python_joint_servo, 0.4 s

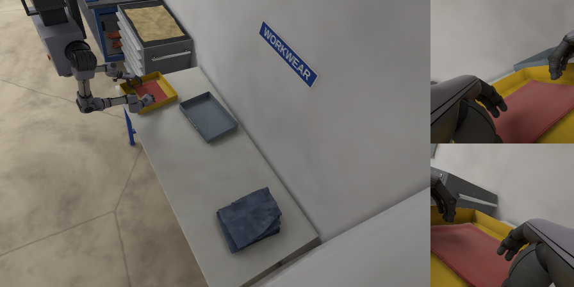R joints -14 -8 92 54 -32 -54, 422 -87 845, 32 41 -85, 87 23 44, 50, tips 15 14 124, 23 79 125, 5 79 125, -14 79 122, -35 80 109. L joints -14 -8 92 54 -32 -54, 422 86 846, 32 -41 -86, -87 24 -44, 50, tips 15 -14 124, 23 -79 125, 5 -79 126, -14 -80 122, -35 -80 109. Torso joints 626. Base. Camera -168 -1431 2415, 43 39 -81, 81 -56 16
right.servo_j([-0.237, -0.134, 1.597, 0.949, -0.555, -0.945])
right.gripper.move(0.050)
right.move_thumb(0.015, 0.014, 0.124)
right.move_index(0.023, 0.079, 0.125)
right.move_middle(0.005, 0.079, 0.125)
right.move_ring(-0.014, 0.079, 0.122)
right.move_little(-0.035, 0.080, 0.109)
left.servo_j([-0.236, -0.138, 1.601, 0.941, -0.562, -0.945])
left.gripper.move(0.050)
left.move_thumb(0.015, -0.014, 0.124)
left.move_index(0.023, -0.079, 0.125)
left.move_middle(0.005, -0.079, 0.126)
left.move_ring(-0.014, -0.080, 0.122)
left.move_little(-0.035, -0.080, 0.109)
torso.move(0.626)
base.move(0.000, 0.000, 0.000)

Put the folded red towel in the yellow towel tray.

right.servo_j([-0.280, -0.174, 1.755, 0.754, -0.651, -0.769])
right.move_little(-0.035, 0.079, 0.110)
left.servo_j([-0.277, -0.180, 1.756, 0.749, -0.659, -0.771])
left.move_thumb(0.015, -0.015, 0.124)
left.move_index(0.023, -0.079, 0.126)
left.move_middle(0.005, -0.079, 0.125)
left.move_little(-0.035, -0.080, 0.110)
